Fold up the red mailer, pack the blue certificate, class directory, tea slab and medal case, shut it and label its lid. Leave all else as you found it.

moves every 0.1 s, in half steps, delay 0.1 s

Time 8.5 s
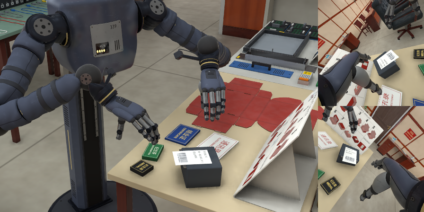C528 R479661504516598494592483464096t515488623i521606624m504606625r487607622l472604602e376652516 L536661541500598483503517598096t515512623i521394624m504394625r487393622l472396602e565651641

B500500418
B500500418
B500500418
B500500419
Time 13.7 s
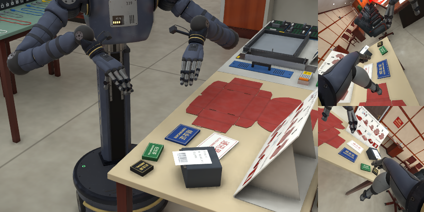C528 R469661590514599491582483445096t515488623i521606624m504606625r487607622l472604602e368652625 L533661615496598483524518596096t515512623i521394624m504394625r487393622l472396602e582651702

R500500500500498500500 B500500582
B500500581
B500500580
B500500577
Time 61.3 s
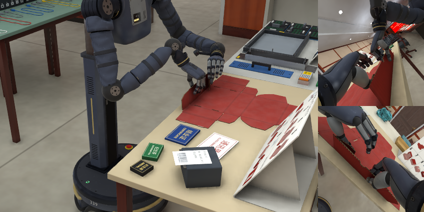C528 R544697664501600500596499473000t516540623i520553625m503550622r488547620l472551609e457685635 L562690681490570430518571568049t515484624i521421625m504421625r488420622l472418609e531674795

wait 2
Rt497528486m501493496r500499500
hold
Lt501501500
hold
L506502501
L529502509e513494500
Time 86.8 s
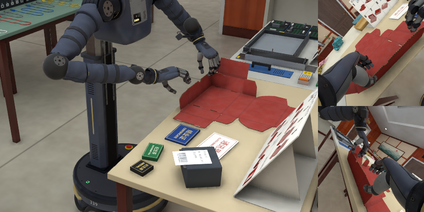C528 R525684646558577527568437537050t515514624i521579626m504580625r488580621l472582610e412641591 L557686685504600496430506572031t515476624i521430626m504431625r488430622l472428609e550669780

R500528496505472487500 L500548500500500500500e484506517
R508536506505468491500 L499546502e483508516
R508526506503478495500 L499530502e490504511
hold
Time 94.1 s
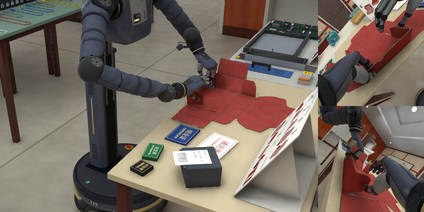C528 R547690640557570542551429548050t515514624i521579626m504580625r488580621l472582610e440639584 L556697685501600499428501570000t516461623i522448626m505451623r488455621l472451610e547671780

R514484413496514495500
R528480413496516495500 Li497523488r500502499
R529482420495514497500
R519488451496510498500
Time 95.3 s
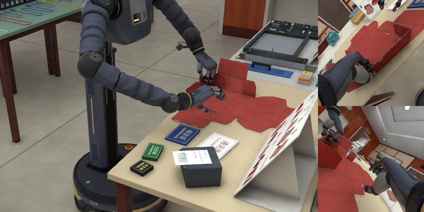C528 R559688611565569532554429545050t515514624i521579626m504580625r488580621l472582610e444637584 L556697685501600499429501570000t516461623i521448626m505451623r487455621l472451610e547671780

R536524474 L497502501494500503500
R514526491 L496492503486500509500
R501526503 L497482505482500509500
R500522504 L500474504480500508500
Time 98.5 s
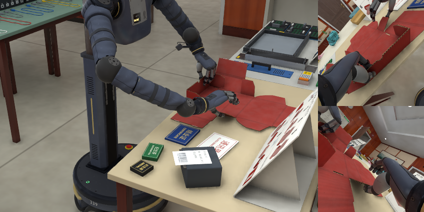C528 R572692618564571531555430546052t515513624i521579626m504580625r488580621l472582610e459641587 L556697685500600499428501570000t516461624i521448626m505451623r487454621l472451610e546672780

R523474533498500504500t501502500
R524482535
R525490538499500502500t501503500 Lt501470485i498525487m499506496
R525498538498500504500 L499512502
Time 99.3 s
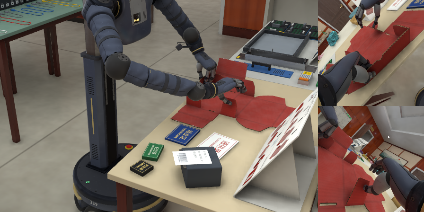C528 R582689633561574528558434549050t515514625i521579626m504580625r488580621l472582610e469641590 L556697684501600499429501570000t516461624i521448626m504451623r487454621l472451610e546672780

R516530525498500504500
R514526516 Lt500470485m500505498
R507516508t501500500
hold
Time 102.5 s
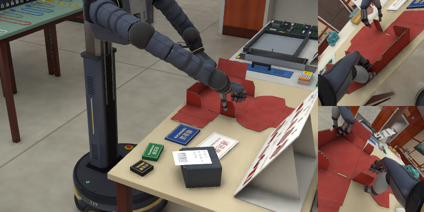C528 R575693623513597520559476577051t516514624i521579626m504580625r488580621l472582610e490612594 L556697684501600499429501570000t515461624i520448626m504451623r488454621l472451610e546672780

R506512501486484527500
R506510501487484525500e548508541
R503506499492490516500e525510525
R501504498
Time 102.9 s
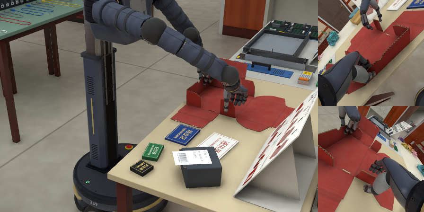C528 R575694623496599512553492584051t516514624i521579626m504580625r488580621l472582610e498611601 L556697684501600499429501570000t515461624i520448626m504451623r488454621l472451610e546672780

hold
hold
R499500502500498500500t499504500i500496500m500496500r500496500l500497500
R498500504t499505500i500495500m500495500
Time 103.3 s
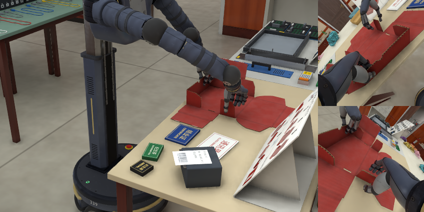C528 R575695623495599512553493585049t515514625i521579626m504579625r488579621l472582610e499612602 L556697684501600499429501570000t515461624i520448626m504451623r488454621l472451610e546671780

Rt500505500i500495500m500495500r500495500l500497500e497504496
R497500501498500499500t500504500i500494500m500495500r500496500l501497500
R492498503492500489500t500504500i500494500m500495500r500496500l501497500e475486475
R487492507484502478500t500504500i500494500m500495500r500496500l500497500
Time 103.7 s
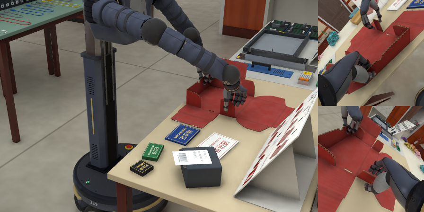C528 R574695623496599510552493585038t515520625i521572626m504573625r488574621l472578610e498612601 L556697684501600499429501570000t515461624i520448626m504451623r488454621l472451610e546672780

R483490511480502474500t500504500i500494500m500495500r500496500l500497500 L501512503502500501500
R482492513478502473500t500505500i500494500m500495500r500496500l500497500
R485494512479502471500t500505500i500494500m500495500r500496500l500497500
R483496511479500471500t500505500i500494500m500495500r500496500l500496500
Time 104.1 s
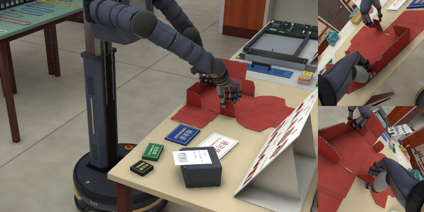C528 R571692625519598493552496585024t515526625i521564626m504566625r488568621l473574610e488602593 L556697684501600499429501570000t515461624i521448626m504451623r488454621l472451610e546672780

R482496513480500474500t500505500i500494500m500495500r499496500l500496500
R482498513480502474500t500505500i500494500m500495500r499496500l500496500
R482500513480500474500t500505500i500494500m500495500r500496500l500495500
R484502514481500472500t500505500i500494500m500495500r500496500l500495500
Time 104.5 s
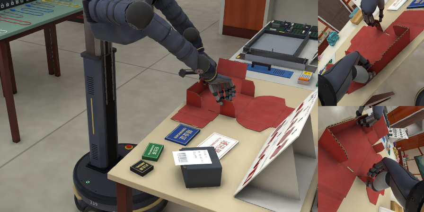C528 R568692627536591479552498585013t515531625i521557626m504560625r487564621l472569610e486595592 L556697684501600499429501570000t515461624i521448626m504451623r488454621l472451610e546672780

R485502512479500471500t500505500i500494500m500495500r500496500l500494500e505484507
R483504511478500473500t500505500m500495500r500496500l500494500e500500500
R482508509478500473500t500505500m500494500r500496500l500494500e497516494
R481510510480500474500t500505500r500496500l500494500e496526491
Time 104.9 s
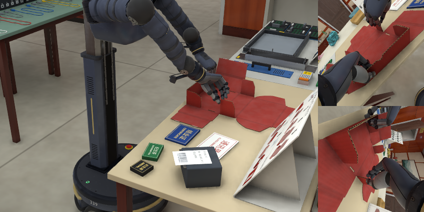C528 R564692630556575465552501585000t515537625i521551626m504553626r487558621l472561610e486593593 L556697684501600499429501570000t515461624i520448626m504451623r488454621l472451610e546672780

R483510511480500474500t500506500r500496500l500494499e496540491
R485508510480500474500t500505498i499497499m500498499r500494500l500494499e490546485
R491506504488500485500t501512495i499493497m500497498
Rt502518492i499489495m500495497 Lm501505497r500501500
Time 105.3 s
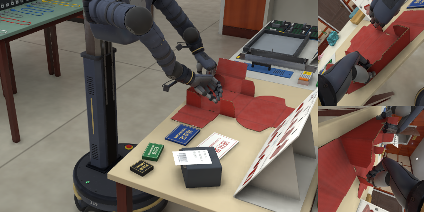C528 R561692631567560456553503585000t515541625i521551626m504550625r487553621l472554609e485599591 L556697684500600499429501570000t515461624i520448626m504451623r488454621l472451610e546671780

Rt505534481i498480490m501491495
hold
hold
R502500501t505528484e476528485
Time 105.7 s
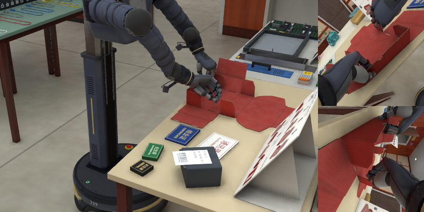C528 R561692631568559456553503585000t514547622i522551626m504549624r487551621l472553609e485601591 L556697684501600499429501570000t515461624i521448626m505451623r488454622l472451610e546671780

Re452554470
R500502500e447564472
Re449560477
Re450562483
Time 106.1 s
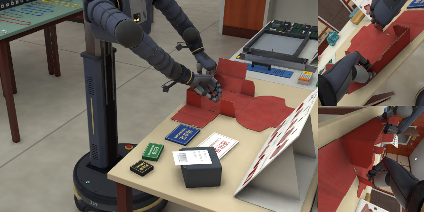C528 R561693632567559456553503585000t514547622i522551626m504549624r487551621l472553609e474613585 L556697684501600499429501570000t515461624i521448626m505451623r488454622l472451610e546672780

Re453556486
Re456558493
Re456560497
Re459558501
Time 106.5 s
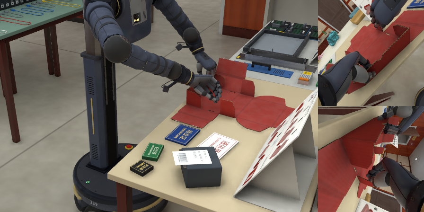C528 R561692632567559456553503585000t514547622i522551626m504549624r487551621l472553609e465625584 L556697684501600499429501570000t515461624i520448626m505451623r488454622l472451610e546672780

Re464552504
Re465552506
Re465556511
Re467554514
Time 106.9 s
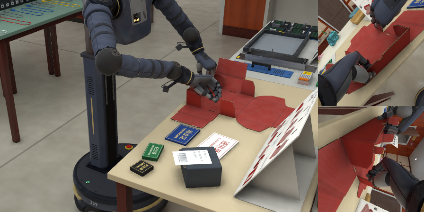C528 R561693632567559456553503585000t514547622i522551626m504549624r487551621l472553609e457637585 L556697684501600499429501570000t515461624i521448626m505451623r488454622l472451610e546672780

Re468554517
R503500499e469554520
Re472554524
R503500499498500499500e472556528 Lt500471486i498527485r500502499
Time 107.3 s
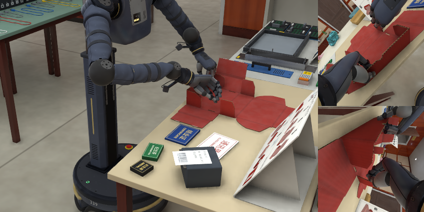C528 R561692631567559456553503585000t514547622i522551626m504549624r487551621l472553609e451648590 L556697684501600499429501570000t515461624i520448626m505451623r488454622l472451610e546671780

Re474556532
Re475554534
Re482538526
R500502500
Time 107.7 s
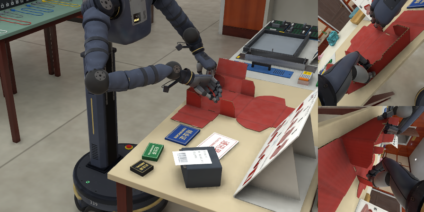C528 R561692631568559456552503585000t514547622i522551626m504549624r487551621l472553609e447659596 L556697684501600499429501570000t515461624i521448626m505451623r487454622l472451610e546671780

hold
hold
R511496497510500512500
R518492491517500523500t504520489i498486493m500497497r500503501l500503501
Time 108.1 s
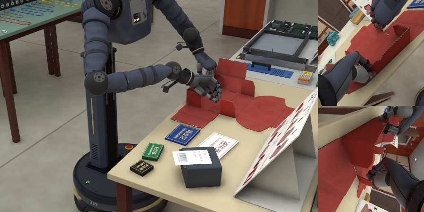C528 R561692631566562457552503585000t514547622i522551626m504549624r487551621l472553609e448658595 L556697684501600499428501570000t515461624i521448626m505451623r487454622l472451610e546671780

R522492489520500526500t502498499i500503498m500510500r500509501l499511502
R520496488521500529500t501478502i500518500m500522501r500521501l500520501
R520494488521500529500t500474503i499519501m500519502r501517500l501515500
R520496488522500527500t500476503i499518501m500514501r501510499l501509499
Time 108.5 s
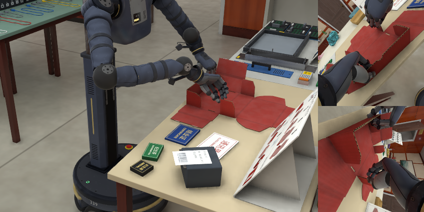C528 R565692629551580468552501585020t516531624i523565626m504567625r487568622l472570610e458649591 L556697684501600499428501570000t515461624i521448626m505451623r487454622l472451610e546671780

R523498487522500527500i498509500m500507500r500506499l501506499
R523498487521500529500t500495500l500505499
R520500488521500529500
R520502488522500527500m500501500
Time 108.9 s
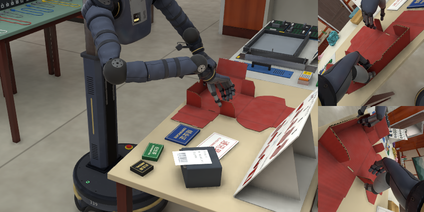C528 R568692627535592480552499585039t515520625i521574626m504574625r488574621l472576609e465646591 L556697684501600499428501570000t515461624i521449626m505451623r487454622l472451610e546671780

R520504488522500527500
R522506489521498529500
R522508489521498529500
R520508488520498526500
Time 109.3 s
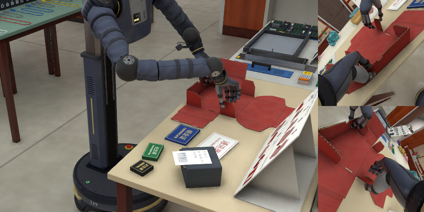C528 R572693625515599496552495585040t515519624i521574626m504574625r487574621l472577609e476644595 L556697684501600499428501570000t515461624i521449626m505451623r487454622l472451610e546671780

R518508487520498526500
R517510489518500525500 Lm500504498r501502498
R512508495511500517500
R505504498
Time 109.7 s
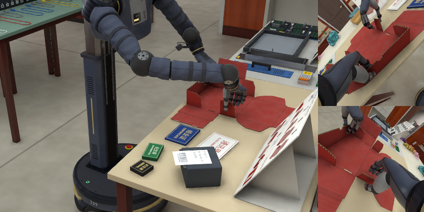C528 R575695624496599511552493585040t515519624i521574626m504574625r487574621l472577609e488642602 L556697684501600499428501570000t515461624i521449626m505451623r488454621l472451610e546671780

L499512502
Lr500501500
Rt500504500i500495500m500496500r500496500l500495500
Rt500505500i500494500m500495500r500495500l500494500
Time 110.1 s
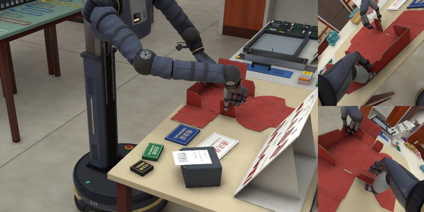C528 R575695624495599512552493585040t515519624i521574626m504574625r487574621l472577609e491641604 L556697684501600499428501570000t515461624i521449626m504451623r488454621l472451610e546671780

Rt500505500i500494500m500495500l500494500
Rt500504500i500494500m500495500r500495500l500495500
Rt500504500i500494500m500495500r500495500l500495500
Rt500504500i500494500m500495500r500495500l500495500
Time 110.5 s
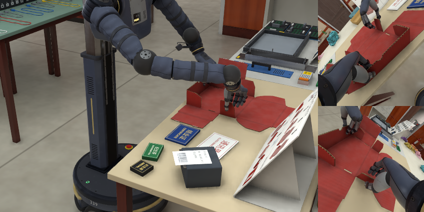C528 R575695624495599511552493585027t515525624i521566626m504567625r487568621l472569609e490641604 L556697684501600499428501570000t515461624i521449626m504451623r488454621l472451610e546671780

Rt500504500i500494500m500495500r500495500l500495500
Rt500504500i500494500m500495500r500495500l500495500
Rt500504500i500494500m500495500r500495500l500495500
Rt500505500i500493500m500495500r500495500l500495500
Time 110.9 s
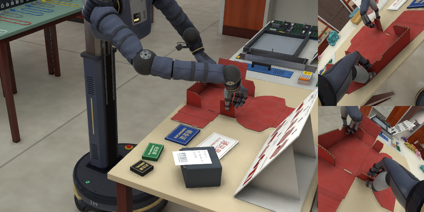C528 R575695624495599511552493585014t516530624i521558626m504560625r487561621l472562609e490642604 L556697684501600499428501570000t515461624i521449626m504451623r488454621l472451610e546671780

Rt499505500i500493500m500495500r500495500l501495500
Rt499505500m500495500r500495500l501495500
Rt500505500m500495500r500495500l500495500
Rt500505500m500495500r500495500l500496500
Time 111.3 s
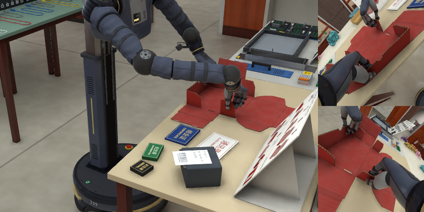C528 R575695623495599511552493585002t515536625i521552626m504554625r487555622l473555609e490642604 L556697684501600499428501570000t515461624i521449626m504451623r488454621l472451610e546671780

Rt501507498i500493498m500499499r500492500l500493500
Rt502520492i499485494m500497497
Rt504532483i498479490m501493495r501495498
Rt504534481i497479489r502493497
